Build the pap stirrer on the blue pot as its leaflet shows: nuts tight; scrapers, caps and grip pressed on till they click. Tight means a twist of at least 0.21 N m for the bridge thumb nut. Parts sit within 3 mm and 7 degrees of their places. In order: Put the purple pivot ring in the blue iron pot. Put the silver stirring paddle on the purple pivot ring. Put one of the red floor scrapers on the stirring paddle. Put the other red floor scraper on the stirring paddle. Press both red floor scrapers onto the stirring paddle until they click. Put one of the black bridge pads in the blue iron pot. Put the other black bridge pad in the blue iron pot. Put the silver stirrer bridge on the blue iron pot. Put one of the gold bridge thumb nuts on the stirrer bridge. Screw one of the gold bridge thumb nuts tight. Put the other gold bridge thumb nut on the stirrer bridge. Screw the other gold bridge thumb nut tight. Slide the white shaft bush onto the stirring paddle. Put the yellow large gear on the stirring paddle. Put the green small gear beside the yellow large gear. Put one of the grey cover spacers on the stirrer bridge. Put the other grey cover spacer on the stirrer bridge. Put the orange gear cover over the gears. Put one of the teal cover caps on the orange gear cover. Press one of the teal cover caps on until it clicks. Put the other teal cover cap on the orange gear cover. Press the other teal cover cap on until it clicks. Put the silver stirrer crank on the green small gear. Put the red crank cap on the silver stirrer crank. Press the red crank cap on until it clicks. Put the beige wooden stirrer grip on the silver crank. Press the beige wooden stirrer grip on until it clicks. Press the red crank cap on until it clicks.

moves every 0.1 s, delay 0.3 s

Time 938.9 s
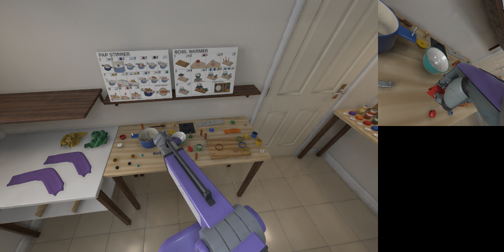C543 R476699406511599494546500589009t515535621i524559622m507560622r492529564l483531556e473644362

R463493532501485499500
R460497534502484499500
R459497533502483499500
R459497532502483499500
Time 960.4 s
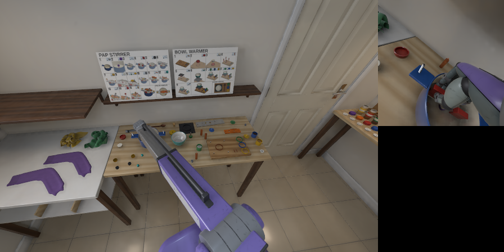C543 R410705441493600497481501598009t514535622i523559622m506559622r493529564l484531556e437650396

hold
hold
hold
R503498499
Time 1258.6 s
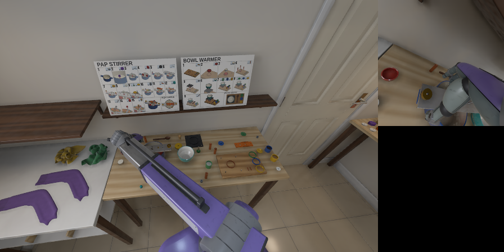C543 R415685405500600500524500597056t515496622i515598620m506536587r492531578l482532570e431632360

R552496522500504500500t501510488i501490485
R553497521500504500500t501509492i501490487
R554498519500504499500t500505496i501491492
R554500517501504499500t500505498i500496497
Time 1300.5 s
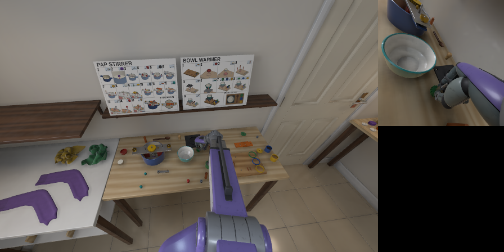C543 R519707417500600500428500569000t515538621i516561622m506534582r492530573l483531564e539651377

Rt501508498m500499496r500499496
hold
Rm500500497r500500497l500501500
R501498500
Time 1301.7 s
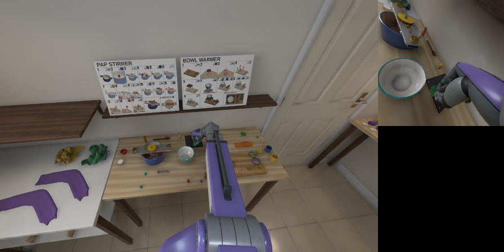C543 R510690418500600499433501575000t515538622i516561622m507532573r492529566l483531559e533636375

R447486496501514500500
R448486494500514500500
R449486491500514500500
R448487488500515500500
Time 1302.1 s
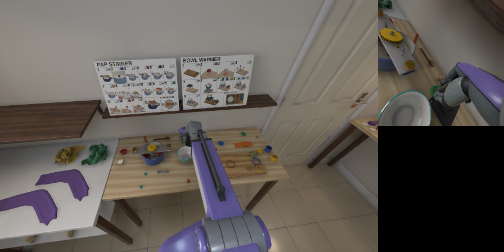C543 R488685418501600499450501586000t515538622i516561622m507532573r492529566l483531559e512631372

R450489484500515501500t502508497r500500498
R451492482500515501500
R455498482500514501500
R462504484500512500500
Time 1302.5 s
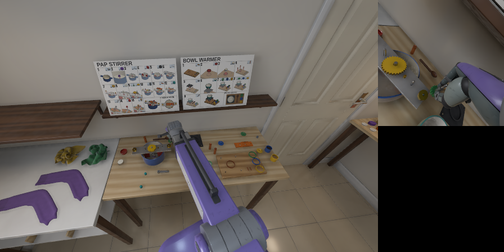C543 R467679414502600499469502595000t515538622i516561622m507532573r492529566l483531559e491627367

R477511490500507500500
R492516496
R500512499499501501500
hold
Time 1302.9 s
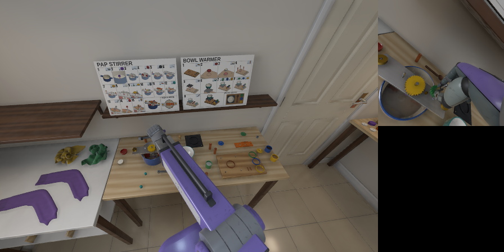C543 R449680407501600499487501599000t516538622i516561622m507532573r492529566l483531559e471626360

hold
R501499499
hold
hold
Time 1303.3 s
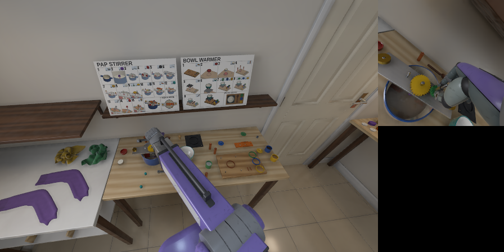C543 R448684406501600498489502599000t516538622i516561622m507532573r492529566l483531559e468630359

hold
R502499500
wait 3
R501500500501500498500
R502501501
R501502501
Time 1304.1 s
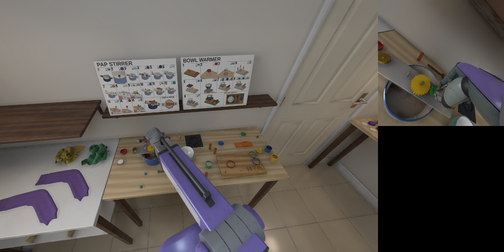C543 R448684406501600498489502599000t516538622i516561622m507532573r492529566l483531559e469630359

R501503501500500499500
R501504500
R501504500
R501504499
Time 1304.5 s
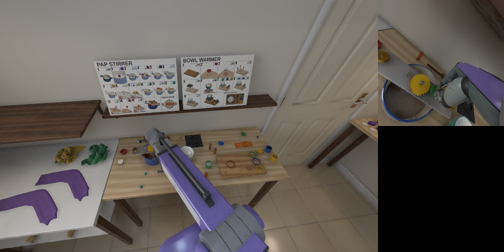C543 R448685407503600499489501599000t516538622i516561622m507532573r492529566l483531559e468631360

R501504499
hold
hold
hold
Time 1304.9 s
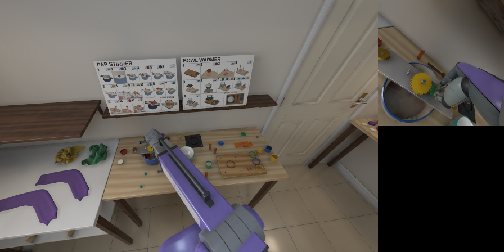C543 R448687407503600499489501599000t516538622i516561622m507532573r492529566l483531559e468632360

R501502500498500501500
R501504499497500501500
R501503499
hold
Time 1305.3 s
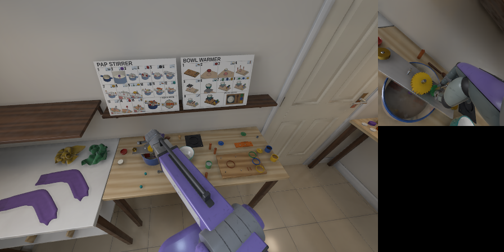C543 R448687406503600499489502599000t516538622i516561622m507532573r492529566l483531559e467633360

hold
Rt501503499i500497500r500500499
Rt500499500i500499500r500500501l500500501
Ri500501500r499500500l500500499
Rt500499500r500500499l501500500
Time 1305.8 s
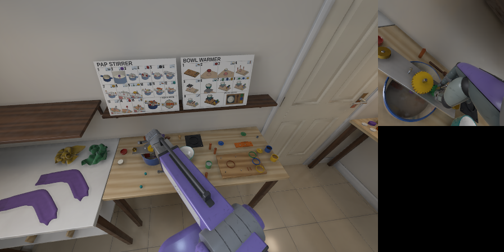C543 R448689406503600496489504599000t516539622i516561622m507532573r492529566l483531559e468633361

Rt500499500i500501500r500500499l501500500
Ri500501500
Rt500495500i499505501m500500501r500500501l500500501
Rt500491500i499508501m500501503r500500504l500500506
Ri499506500m500500507r499501507l499500506
Ri500502500m500502510r499501507l500500506
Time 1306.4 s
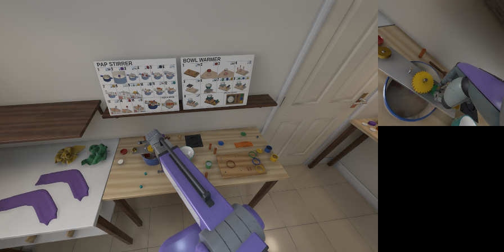C543 R448689406503600496489504599000t516537622i516563622m507532573r492529566l483531558e468634361

Ri500498500m500502506r499502506l500500505
Rm499503505r500501503l500500505
R501493500m499501503r500501503
R501481500m500501503l500501502
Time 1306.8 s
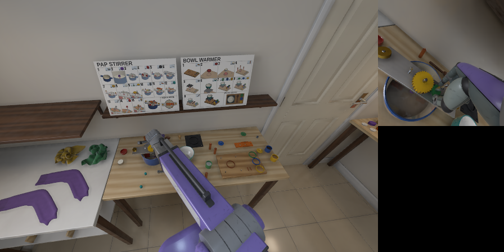C543 R448689406503600496489504599008t516528622i515570623m507533579r492530573l482531564e468634361

R504468501t500499500m500501503l500501502
R510458502
R523465507500501500500l500501502
R539486513500503500500l500501501
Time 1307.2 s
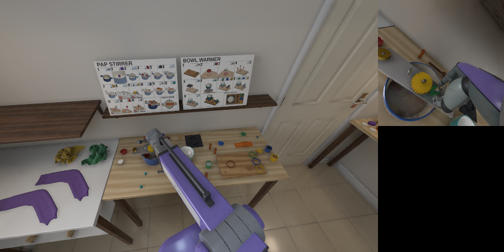C543 R448685406503600496489504599009t516528622i515568623m506535585r492531578l482531569e468631361

R551502517500503500500
R554507518500503500500
R554506518501503500500
R554506517501503500500
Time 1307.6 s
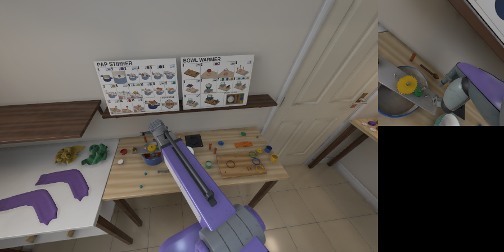C543 R457673410503600496491504599010t515527622i515568623m506536587r492531578l482532570e475621363

R555506517501503500500
R555506516501503500500
R555506516501503499500
R554506516500503499500
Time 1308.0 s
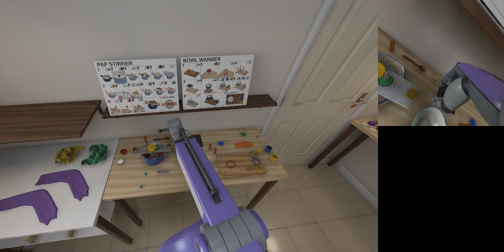C543 R480676417502600497494504600010t515527622i515568623m506536587r492531578l482532570e493623368

R554506516500503500500
R555506515501503500500
R556506514501503499500
R555506513501503499500
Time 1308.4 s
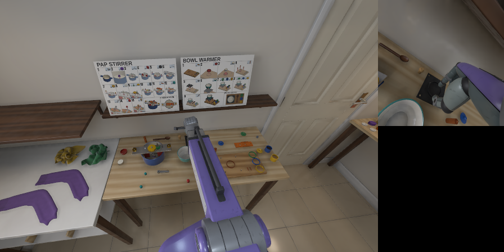C543 R502679424501600497498503600010t515527622i515568623m506536587r492531578l482532570e510626373

R556506513501503500500
R556506512501503500500
R556506512500503499500
R556505512500503499500
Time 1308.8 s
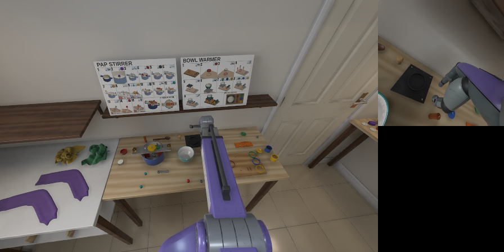C543 R525682430501600497502503600010t515527622i515568623m506536587r492531578l482532570e528628379

R555505512501503499500
R556506511501503499500
R556507510501503500500
R555507510500503500500
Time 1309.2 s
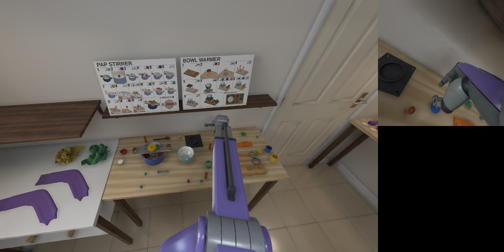C543 R549684436501600498506502600010t515527622i515568623m506536587r492531578l482532570e547631384

R555507509500504499500
R554507509501504499500
R555506508501503499500
R556506508501503500500
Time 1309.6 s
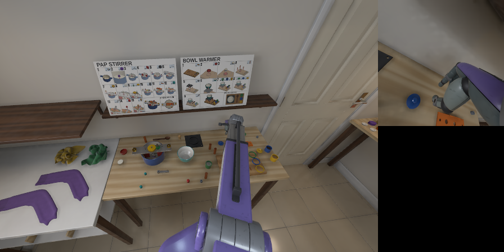C543 R572688440500600498511502599010t515527622i515568623m506536587r492531578l482532570e566634390

R556506508501503500500
R555506508501503499500
R555506507500503499500
R555506507500503500500
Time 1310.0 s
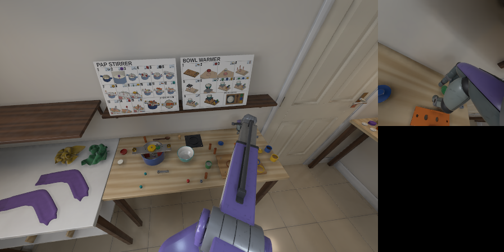C543 R596691444500600499515501599010t515527622i515568623m506536587r492531578l482532570e585637394

R554506508501503500500
R553506508501503499500
R545506507501503499500
R534504505
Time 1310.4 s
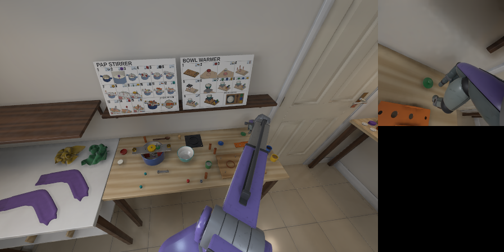C543 R619694448500600499519501598010t515527622i515568623m506536587r492531578l482532570e605640399

R520502503500502499500
R508500500
R501499499
hold
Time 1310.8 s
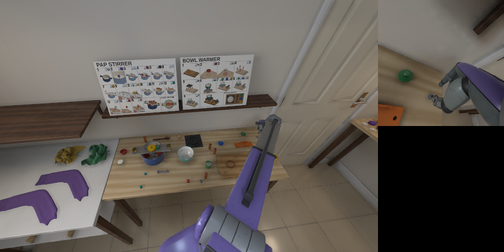C543 R638697451500600500523500597010t515527622i515568623m506536587r492531578l482532570e621642403

hold
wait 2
R498499500
R497499500
hold
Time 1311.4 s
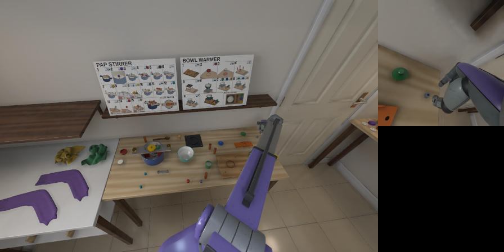C543 R641697451500600500524500597010t515527622i515568623m506536587r492531578l482532570e623643403

hold
hold
R501511499t500497500i500503500
R502524500
R502533501500499501500
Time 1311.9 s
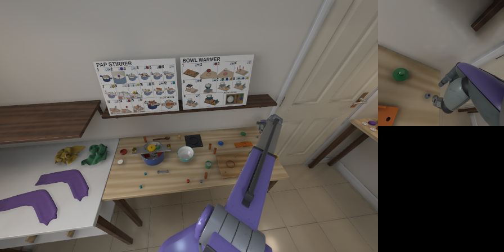C543 R640697451500600500524500597010t515527622i515568623m506536587r492531578l482532570e622643403

R502534501
R502528501501500500500
R500518500
R499508499
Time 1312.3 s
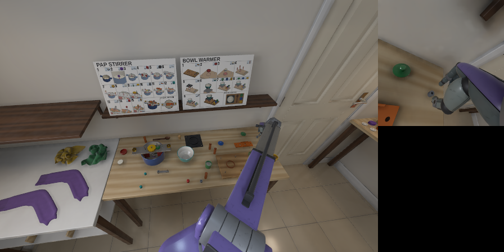C543 R641705452500600500523500597014t515524622i515570623m506536587r492531578l482532570e623650404

hold
hold
hold
Rt500504500i500493499
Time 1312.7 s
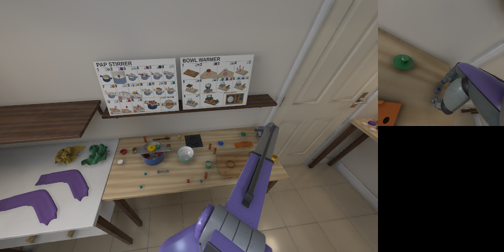C543 R641715452500600500523500597015t515524622i515571623m506536587r492531578l482532570e624658404

Rt500506500i501492499
hold
Rt500505500i500499500
Rt500504500
Rt500504500
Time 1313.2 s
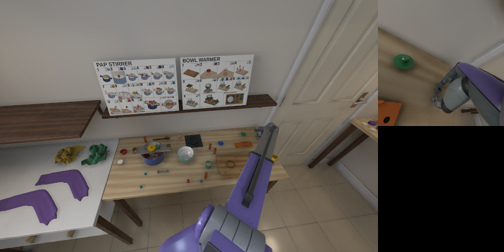C543 R641715452500600500523500597007t515528622i516564622m506536587r492531578l482532570e624658404

Rt499504500i500497500
Rt500505500i501496499
Rt500504500i501496499
Rt500501499i500499500
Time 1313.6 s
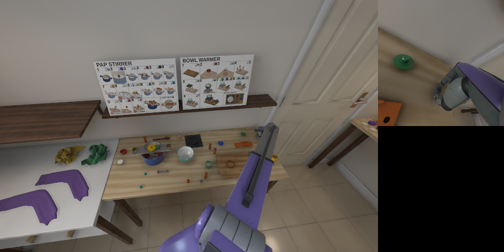C543 R641715452500600500523500597003t515533622i516564623m506536587r492531578l482532570e624658404

Rt500505498i500495499m500499498r500499498l501500499
Rt501507497i501493499m500498496r500499496l501499496
Rt501506498m500498496l502499496
Rt501506498m500498496r500499496l502499496
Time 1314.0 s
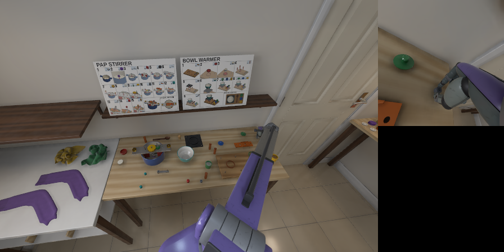C543 R641715452500600500523500597000t515535622i516563622m506536587r492531578l482532570e624658404

R499497500t501507498i501492498m500498496r500499496l501500496
R499495500m501499496r500499496l501499496
R499489500m501499496r500499496l501500496
R500483499i501494499m500499496r500499496l501500497
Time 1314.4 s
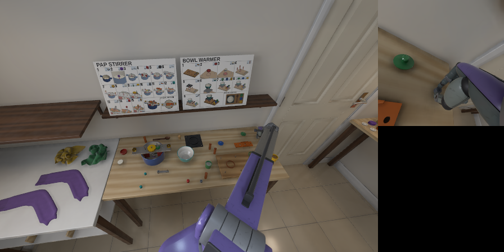C543 R641715452500600500523500597000t515535622i516561622m506534582r492530574l483531565e624658404

R500479499m500499496r500499496
R500479499
R499484499i501493499m500500497r500500497l500500499
hold
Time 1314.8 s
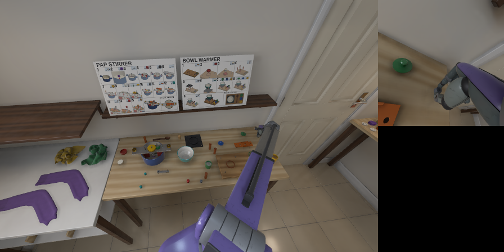C543 R641710452500600500523500597000t515536622i516561622m507532577r492529570l484531560e624655404

R499497500
Rm500500499r500500497
hold
R500493499
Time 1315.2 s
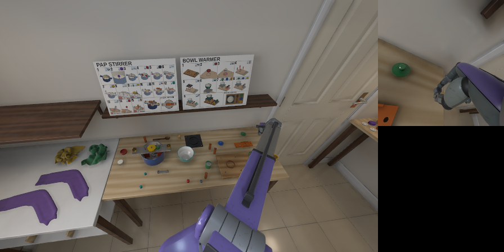C543 R641705452500600500523500597000t515535622i517561622m507532574r492529567l483531559e624650404

R499481500
R490474499
R474474498
R459480496
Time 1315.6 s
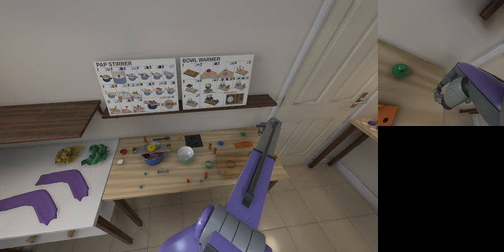C543 R641703452500600500523500597000t515535622i517561622m507532573r492529566l483531558e624649404

R449489494
R445495493
R443498492
R444499493
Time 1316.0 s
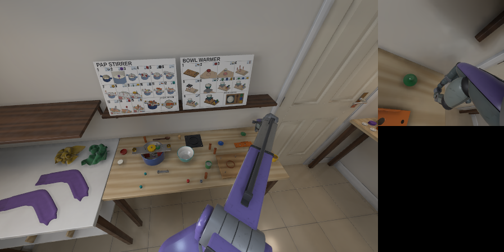C543 R629694451500600501524499597000t515535622i517561622m507532573r492529566l483531558e615640403

R444498494
R445498494
R444498494
R445498495
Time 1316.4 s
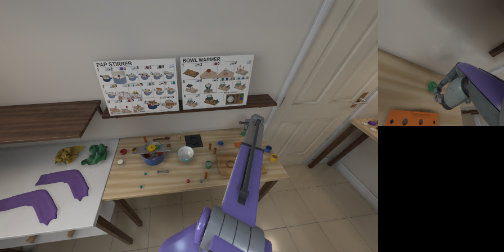C543 R606693448500600501524499597000t515535622i517561622m507532573r492529566l483531558e594639398

R445498495
R445498495
R446498494
R445498494499500500500
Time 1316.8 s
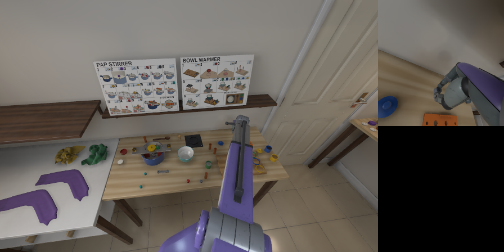C543 R583692446500600501524499597000t515535622i517561622m507532573r492529566l483531558e574638395

R448498494
R455498495
R466498496
R479498497t502508497r499501498
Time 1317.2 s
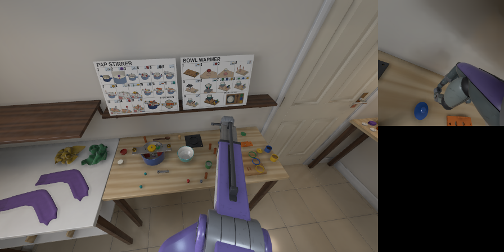C543 R560692444501600500524500597000t515535622i517561622m507532573r492529566l483531558e554638392

R491499499
hold
hold
hold
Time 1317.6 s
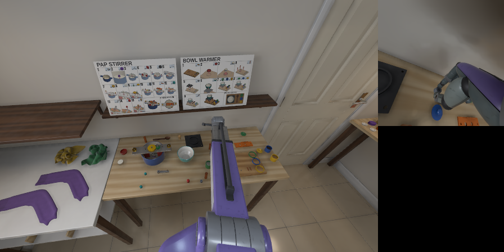C543 R547691442501600500524500597000t516535622i517561622m507532573r492529566l483531558e542637390

hold
hold
R502499499
hold
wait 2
